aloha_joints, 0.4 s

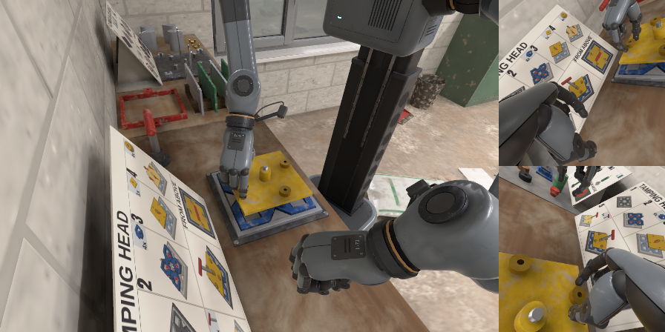R joints 97 26 -129 85 37 -15 95, 614 60 861, 0 -1 -100, 79 62 0, 18, tips 16 22 124, 26 69 125, 6 44 69, -13 41 61. L joints 70 58 -101 43 -22 52 95, 686 327 915, 0 0 -100, -57 82 0, 24, tips 17 -19 124, 26 -74 125, 6 -44 75, -13 -41 66. Torso joints 690. Camera 906 402 1324, -51 -55 -66, -75 66 2
[1.223, 1.014, -1.758, 0.759, -0.378, 0.911, 1.660, 0.25, 0.017, -0.019, 0.124, 0.026, -0.074, 0.125, 0.006, -0.044, 0.075, -0.013, -0.041, 0.066, 1.701, 0.458, -2.248, 1.484, 0.642, -0.260, 1.657, 0.19, 0.016, 0.022, 0.124, 0.026, 0.069, 0.125, 0.006, 0.044, 0.069, -0.013, 0.041, 0.061, 0.690]

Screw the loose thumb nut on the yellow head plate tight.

[1.217, 1.011, -1.746, 0.755, -0.389, 0.912, 1.663, 0.25, 0.017, -0.019, 0.124, 0.026, -0.074, 0.125, 0.006, -0.044, 0.075, -0.013, -0.041, 0.066, 1.648, 0.339, -2.400, 1.040, 0.390, 0.567, 1.374, 0.19, 0.017, 0.022, 0.124, 0.026, 0.070, 0.125, 0.006, 0.044, 0.074, -0.013, 0.040, 0.066, 0.691]
